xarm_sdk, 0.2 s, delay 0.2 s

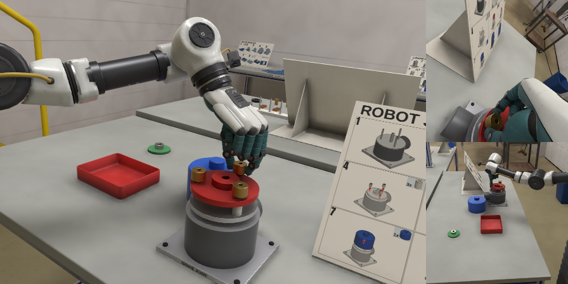R 566 -621 151, 1 1 -100, 4 -100 -1, 9, tips 15 30 124, 16 63 125, 6 43 68, -10 41 60, -21 40 55. Base. Camera 79 -900 387, 77 54 -33, 60 -80 8
arm.set_servo_cartesian([565.6, -620.5, 151.2, -179.3, -0.4, 2.0])
arm.set_gripper_position(77)
arm.move_thumb(15.3, 29.7, 124.3)
arm.move_index(16.1, 63.3, 125.2)
arm.move_middle(6.3, 43.5, 67.9)
arm.move_ring(-9.7, 40.7, 60.2)
arm.move_little(-21.2, 39.7, 54.5)
base.move(0.0, 0.0, 0.0)

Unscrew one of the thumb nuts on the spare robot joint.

arm.set_servo_cartesian([565.7, -620.6, 151.2, -179.6, -0.7, 24.8])
arm.set_gripper_position(0)
arm.move_thumb(16.2, 40.5, 121.3)
arm.move_index(17.3, 53.8, 122.7)
arm.move_middle(6.3, 43.5, 63.7)
arm.move_ring(-9.7, 41.2, 57.5)
arm.move_little(-21.2, 40.7, 52.3)
